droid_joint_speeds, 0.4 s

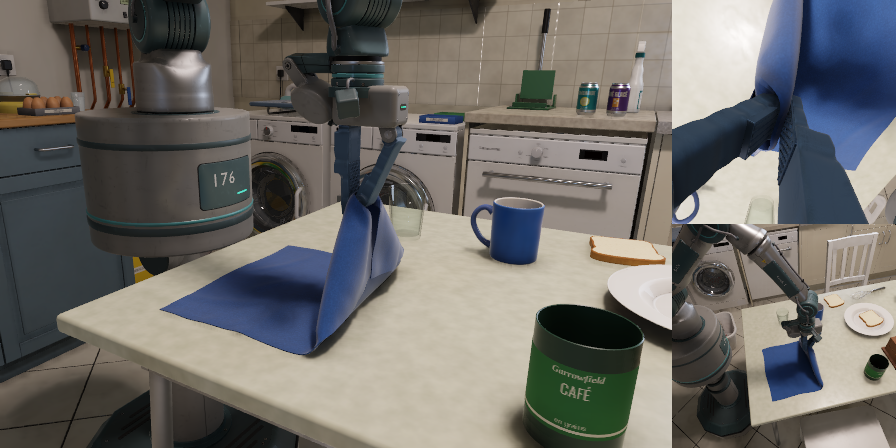R joints 20 42 102 0 36 -112, 551 -189 135, 0 0 -100, -100 -5 0, 2. Torso joints 216. Camera 852 -750 294, -49 83 -28, 86 51 1

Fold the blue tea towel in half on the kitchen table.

[0.00, 0.00, 0.00, 0.00, 0.00, 0.00, 1.00, 0.000]
